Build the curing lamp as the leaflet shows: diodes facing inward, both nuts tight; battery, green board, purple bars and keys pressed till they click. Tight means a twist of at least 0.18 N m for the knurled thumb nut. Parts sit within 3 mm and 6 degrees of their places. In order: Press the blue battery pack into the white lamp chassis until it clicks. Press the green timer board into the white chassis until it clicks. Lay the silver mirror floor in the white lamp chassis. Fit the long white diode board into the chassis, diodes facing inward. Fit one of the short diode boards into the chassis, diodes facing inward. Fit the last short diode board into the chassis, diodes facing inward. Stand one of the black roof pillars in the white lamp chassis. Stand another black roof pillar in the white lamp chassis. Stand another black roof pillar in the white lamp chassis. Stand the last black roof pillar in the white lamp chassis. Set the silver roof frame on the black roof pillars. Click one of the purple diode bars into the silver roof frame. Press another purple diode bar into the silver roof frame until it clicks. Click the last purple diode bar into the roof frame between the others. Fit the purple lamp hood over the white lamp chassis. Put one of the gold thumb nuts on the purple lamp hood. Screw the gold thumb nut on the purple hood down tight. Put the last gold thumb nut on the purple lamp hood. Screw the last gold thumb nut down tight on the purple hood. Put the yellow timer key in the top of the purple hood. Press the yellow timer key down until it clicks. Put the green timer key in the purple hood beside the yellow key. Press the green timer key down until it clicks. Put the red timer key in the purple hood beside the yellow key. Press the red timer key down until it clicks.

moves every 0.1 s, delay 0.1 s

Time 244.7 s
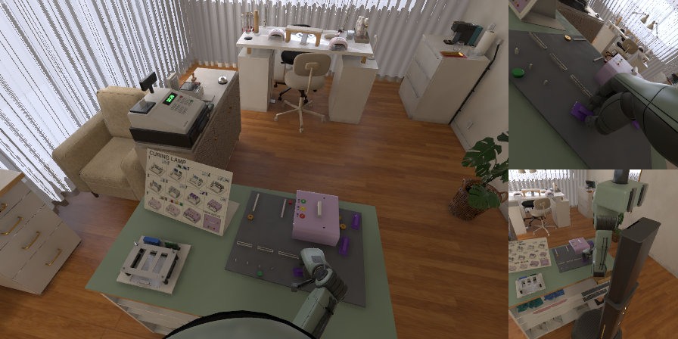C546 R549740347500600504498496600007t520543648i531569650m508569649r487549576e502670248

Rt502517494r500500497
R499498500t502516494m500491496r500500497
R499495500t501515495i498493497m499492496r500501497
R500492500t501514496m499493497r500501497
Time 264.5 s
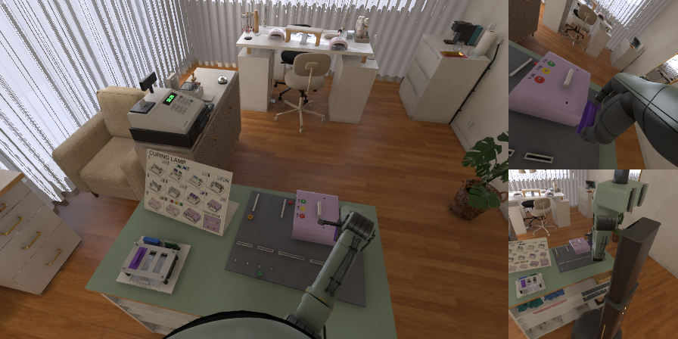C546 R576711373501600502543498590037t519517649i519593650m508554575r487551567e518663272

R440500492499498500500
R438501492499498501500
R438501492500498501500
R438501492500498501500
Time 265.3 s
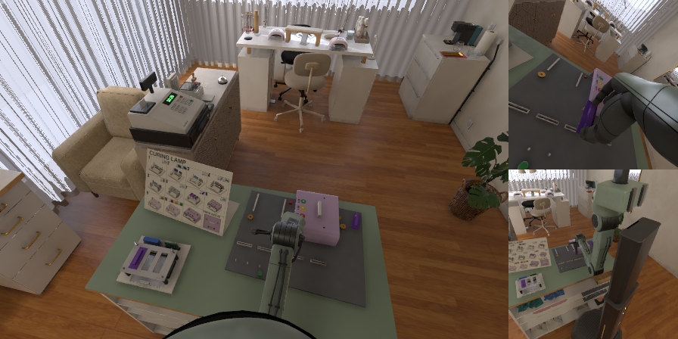C546 R522711365501600502538498592037t520517649i519593650m508554575r487552567e499669251

R438501492499498501500
R438500492499498502500
R438500492500497502500
R438500493
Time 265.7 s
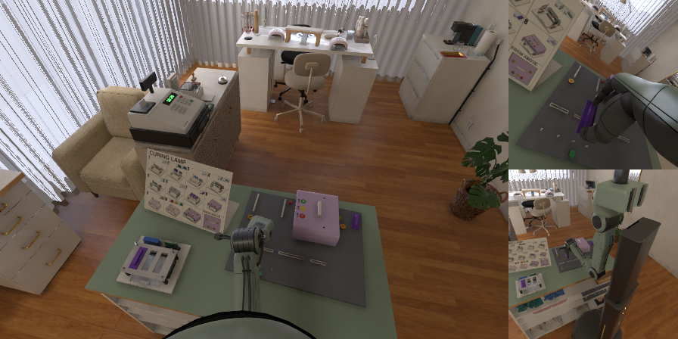C546 R494711361500600502535498594037t520517649i519593650m508554575r487552567e498670247

R437501492499498501500
R437501493499498501500
R438500493499498501500
R437500493499498502500
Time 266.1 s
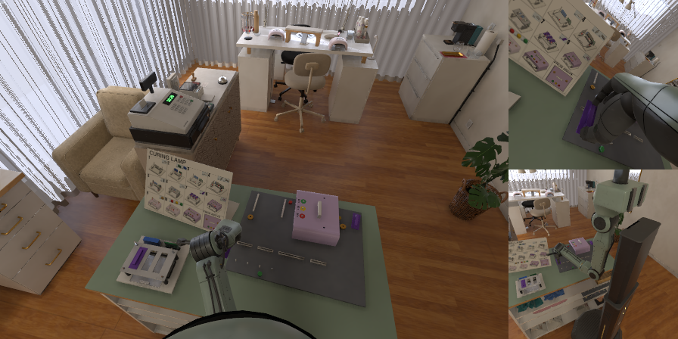C546 R467711358500600501533499594037t520517649i519593650m508554575r487552567e495670249

R437500492499497502500
R437500493
R437500493500498501500
R438500492499498501500
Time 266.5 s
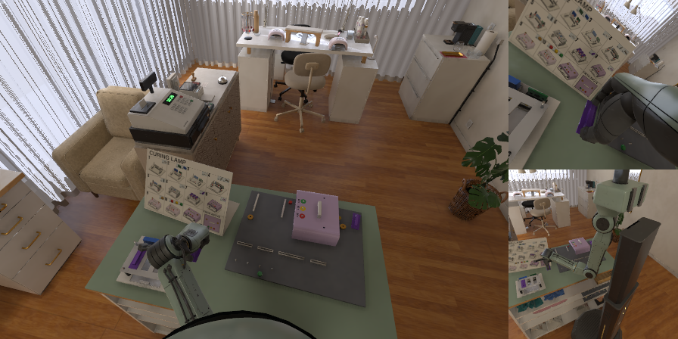C546 R436711354499600501530499595037t520517649i519593650m508554575r487552567e487668256

R440501492499498501500
R444504493500498501500
R455509495500498501500
R466514496
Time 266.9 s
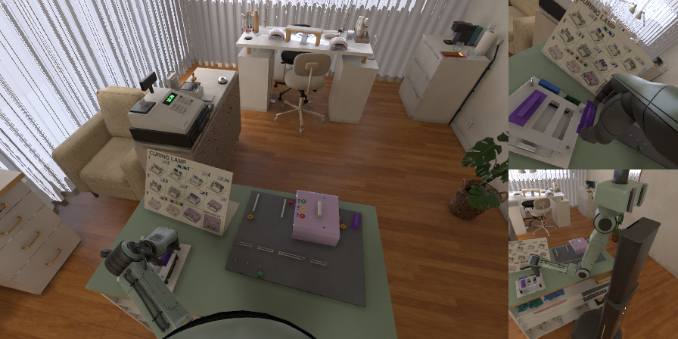C546 R415713351499600501528499596037t520517649i519593650m508554575r487552567e476665263

R480519498499499501500
R492521499
R499518500
R501513500
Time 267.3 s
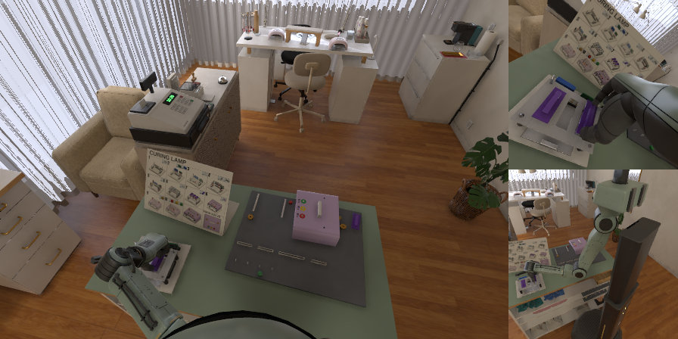C546 R410722350499600500527500596037t520517649i519593650m508554575r487552567e472664264

R501507500
hold
hold
hold
hold
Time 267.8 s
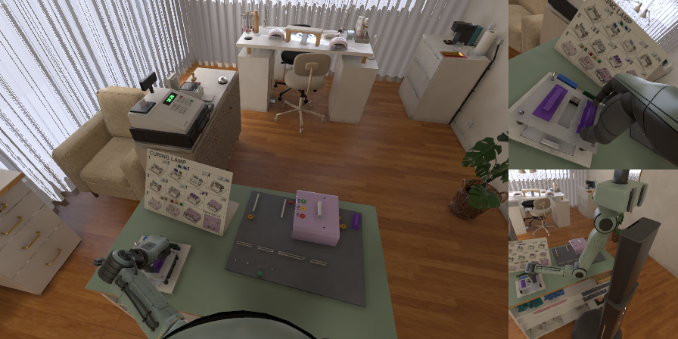C546 R410724350498600500527500596037t520517649i519593650m508554575r487552567e473664264

R501500500501499501500
R502500500501498501500
hold
hold
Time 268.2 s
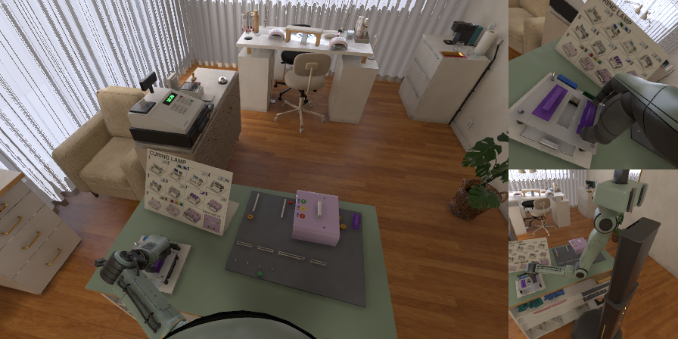C546 R410724350497600501526500597037t520517649i519593650m508554575r487552567e474665263

hold
R500501499501500500500
R500502499t502526495
R500502499
R500502500
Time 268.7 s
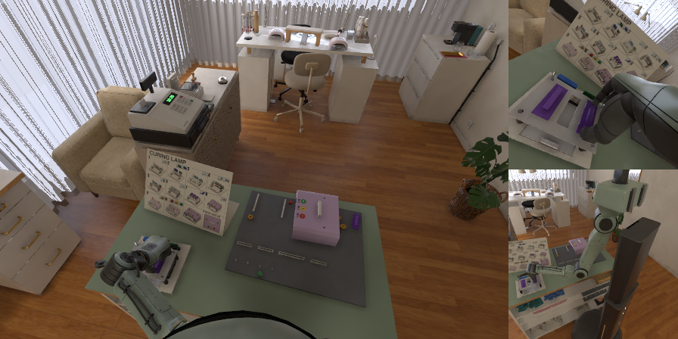C546 R410724350498600502525499597037t520517649i519593650m508554575r487552567e474665263

R500503500
R500504500
R500504500
R500504500
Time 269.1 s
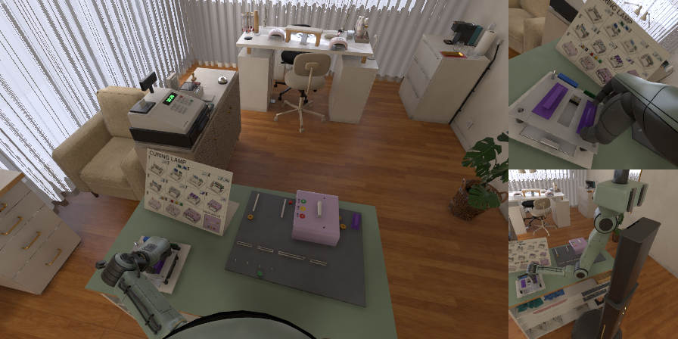C546 R410726350497600502525499597037t519517649i519593650m508554575r487552567e474665263

R500504500
R501506499
hold
hold
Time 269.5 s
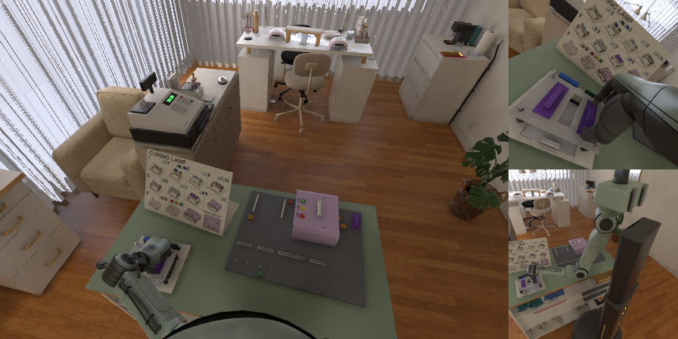C546 R410726350497600502526499597037t519517649i519593650m508554575r487552567e474665263

R501503500
R501502500
R501501500
hold
hold
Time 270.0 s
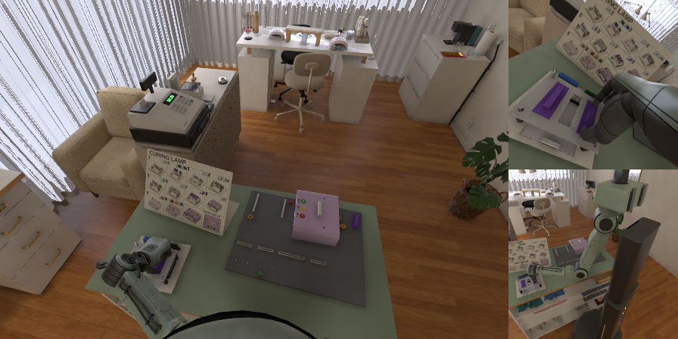C546 R410726350497600502526499597037t519517649i519593650m508554575r487552567e474665263

Rt501513499i501488499
Rt499500500i500499500
Rt500499500i500501500
R500501499t500499500
R500501499t500499500i500501500
Rt500498500i500502500
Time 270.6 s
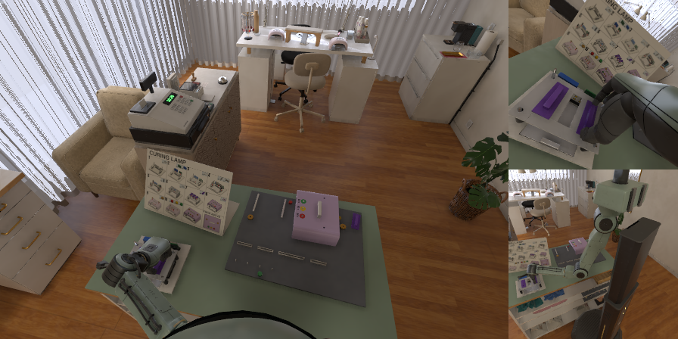C546 R410726350497600502525499597039t519516649i519594650m508554575r487552567e474665263

Rt500495500i500505500m500500501r500500501
Rt500493500i500510500m500499506r500498505
Ri500511500m500498509r500499506
Ri500507500m500499510r500499506
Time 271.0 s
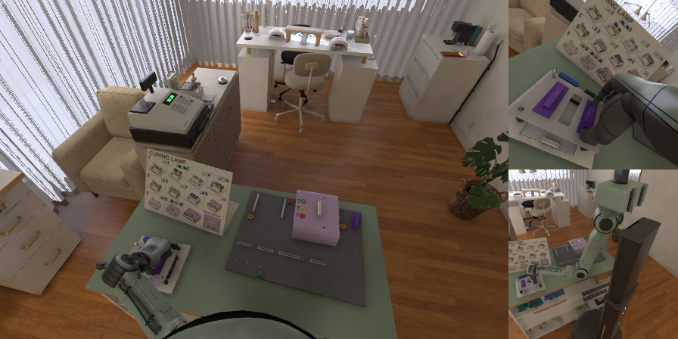C546 R410726350498600502525499597047t519511649i519601650m508553579r487551570e474665263

Ri501500500m500500507r500499506
Ri500497500m500501505r500498505
Rm500500503r500498505
hold
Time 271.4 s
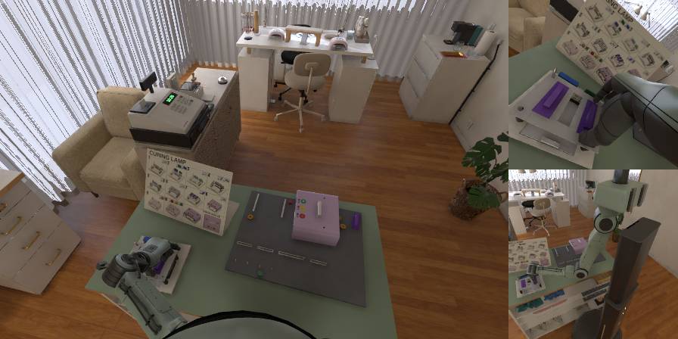C546 R410727350497600502525499597050t519509649i520603650m508553588r487549577e474665263

R500499500t501501500m500500501
hold
R500497500
R500493500
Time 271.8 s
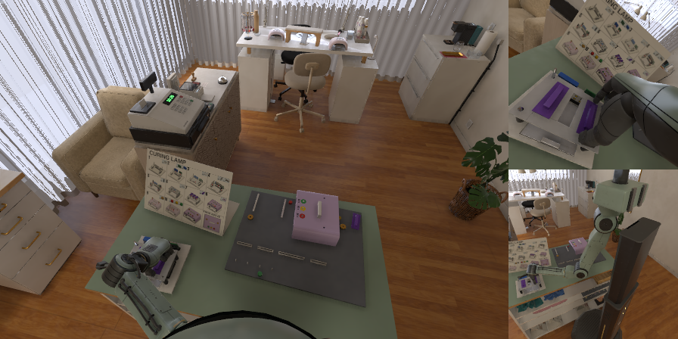C546 R410726350497600502525499597049t520510649i519603650m508552589r487548579e474665263

R500491500
R500491500
R500493500
hold
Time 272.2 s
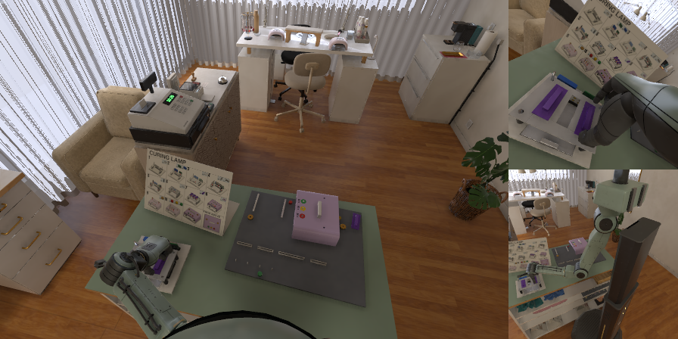C546 R410722350497600502525499597049t520510649i519603650m508553590r487548580e474665263

hold
hold
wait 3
Re500506500
R500499500e500510500
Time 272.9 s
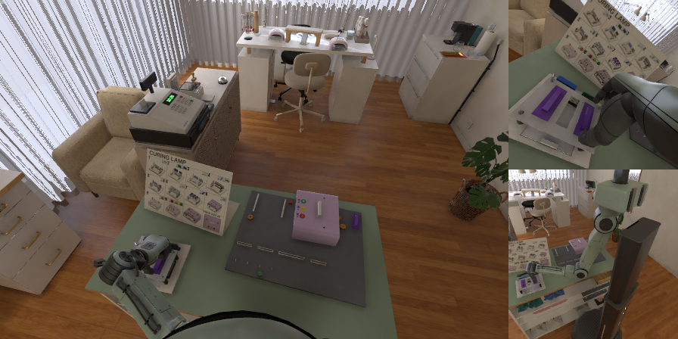C546 R410722350497600502526499597049t520510649i519603650m508553590r487548580e474666263

Re500512500
Re499512501
Re499513501
Re499514501
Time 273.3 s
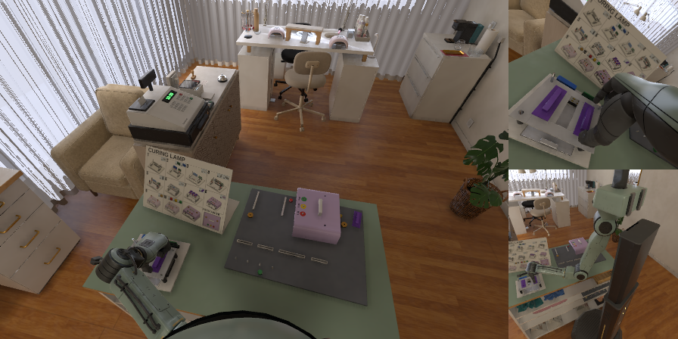C546 R410715350497600502525499597049t520510649i519603650m508553590r487548580e474665263

Re499516501
Re498518502
Re498519502
Re497519503
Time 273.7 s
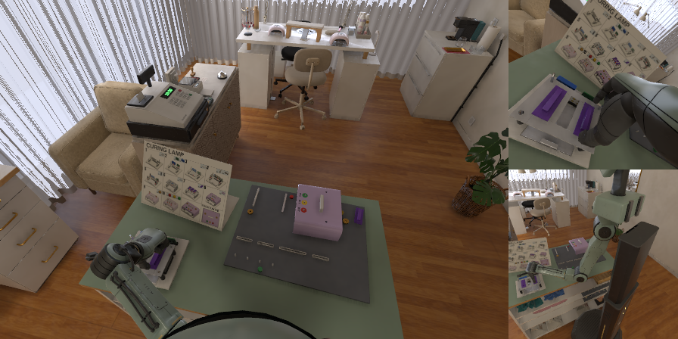C546 R410709350497600502525499597049t520510649i519603650m508553590r487548580e473666263

Re497519503
Re496519503
Re496519504
Re495518504
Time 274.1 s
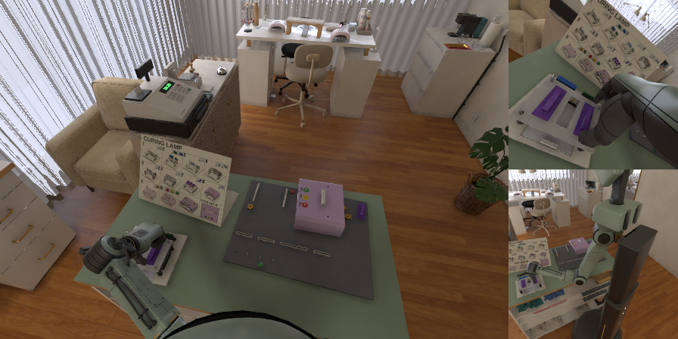C546 R410699350497600502525499597049t520510649i519603650m508553590r487548580e472665265

Re495518504
Re495518504
Re495518505
Re494517505
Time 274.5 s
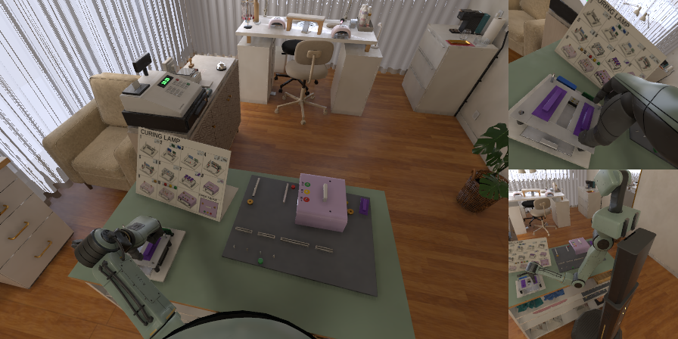C546 R410690350497600502526499597049t520510649i519603650m508553590r487548580e470664266

Re494517505
Re494517505
Re494517506
Re493517506
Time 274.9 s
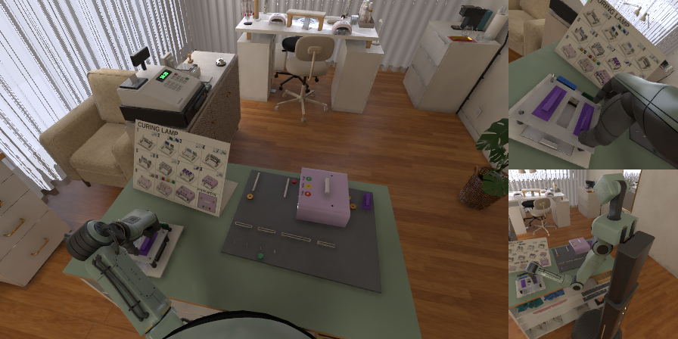C546 R410681350497600502525499597049t520510649i519603650m508553590r487548580e467663269

Re493515506
Re494512505
R500501500e495510504
Re496508503
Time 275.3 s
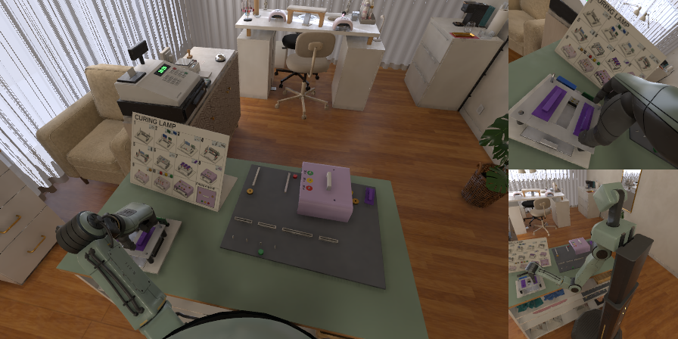C546 R410673350497600502525499597049t520510649i519603650m508553590r487548580e465661271

Re497506503
hold
Re498504501
hold
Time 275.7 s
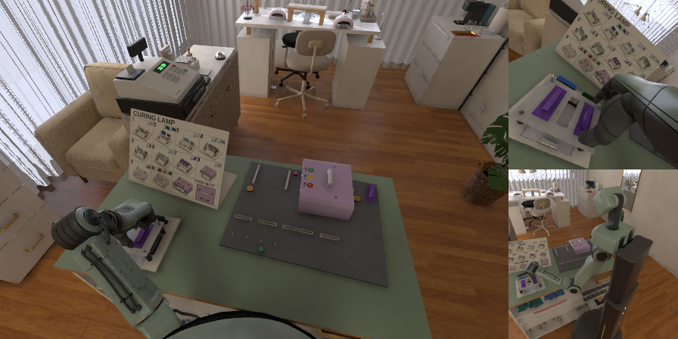C546 R410671350497600502526499597049t520510649i519603650m508553590r487548580e464660271

hold
hold
hold
R501494501t500499500i500501500
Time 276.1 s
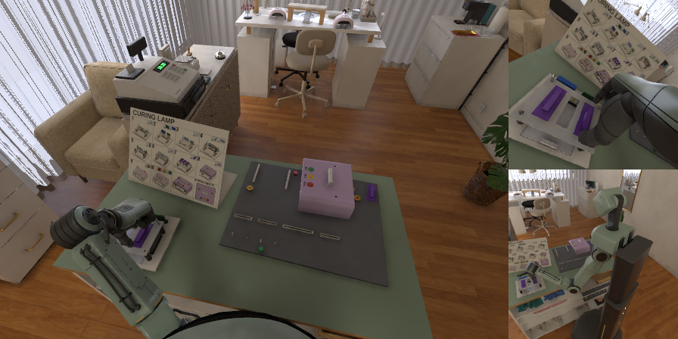C546 R410670350497600502525499597049t520510649i519603650m508553590r487548580e464660272

R503487502
R507479506500499500500
R513474510500498500500
R523471517500496500500
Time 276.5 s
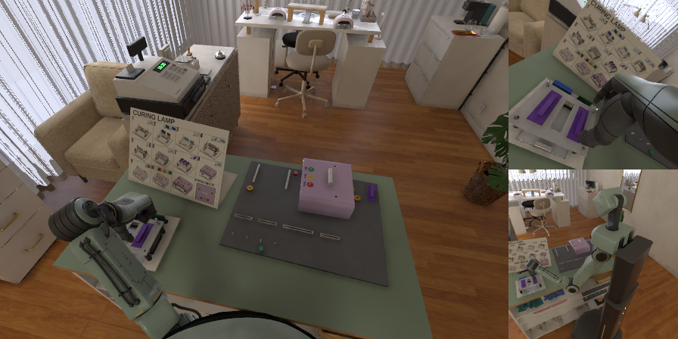C546 R413661352497600502524499597050t520509649i519603650m508553590r487548580e462658275

R532472525500495499500
R542478531500496499500
R548485533499497500500
R551493533500499500500
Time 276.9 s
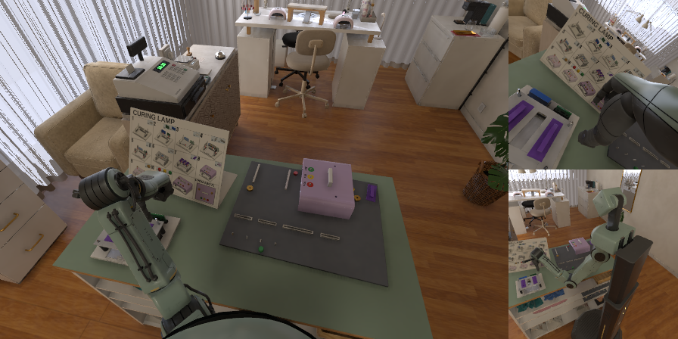C546 R431651365498600501518499598050t520509649i519603650m508553590r487548580e467655285

R552499533500502499500
R552502532500505499500
R552503530501508500500
R552505526501511500500
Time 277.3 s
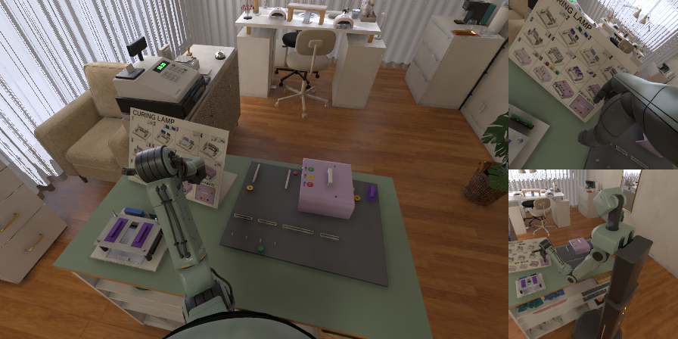C546 R454652379498600501524500597050t520509649i519603650m508553590r487548580e477655292

R552504523501512499500
R553504520501512499500
R554503519501512499500
R555503520500511499500
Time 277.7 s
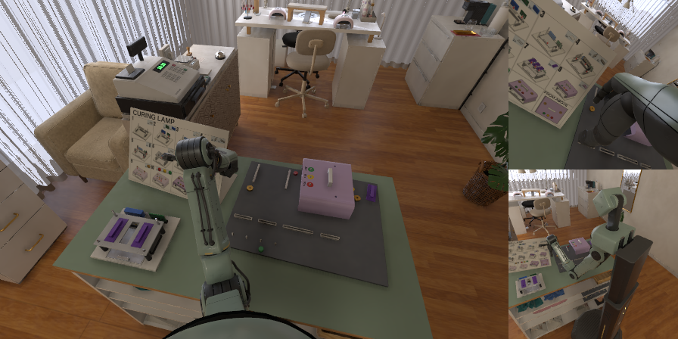C546 R477654389499600502541499591050t520509649i519603650m508553590r487548580e485654296

R556502521500509499500
R557501522500506499500
R557499523501503499500
R557499524
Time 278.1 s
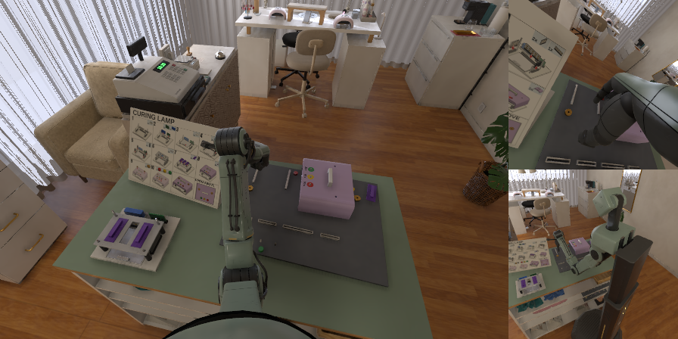C546 R503654399499600501549500587050t520509649i519603650m508553590r487548580e495651302

R557498524
R558498521500499499500
R558498519501498499500
R557498516501497500500
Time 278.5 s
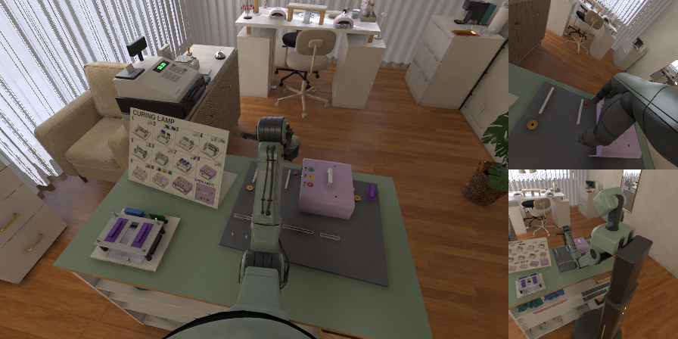C546 R528653408500600501548500588050t520509649i519603650m508553590r487548580e508645309

R557498514501497500500
R559499510501498499500
R561500507501498499500
R561500504
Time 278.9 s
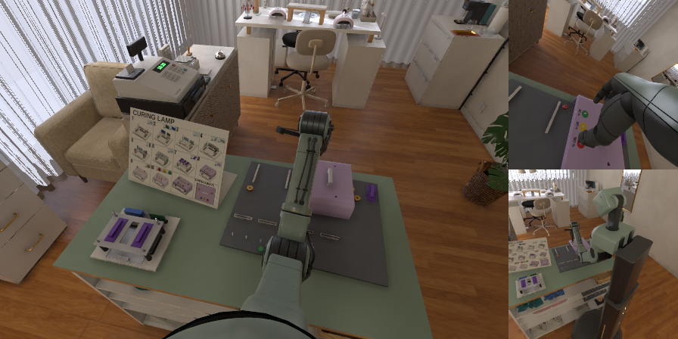C546 R555653413500600500545500589050t520509649i519603650m508553590r487548580e522638313

R561501502501499499500
R561504499501499499500
R561508496
R560513493
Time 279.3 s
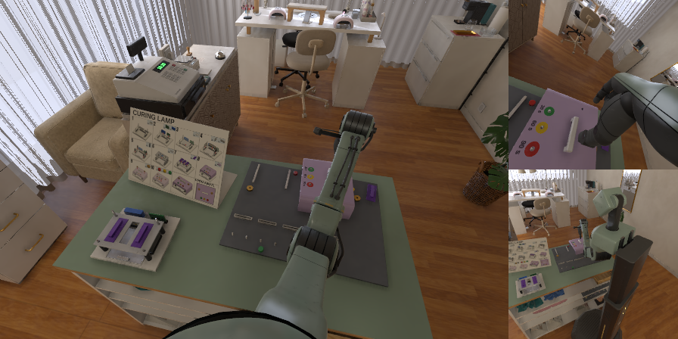C546 R582655413500600500543500590050t520509649i519603650m508553590r487548580e536631313

R558518491
R554524489
R548527489
R539530490
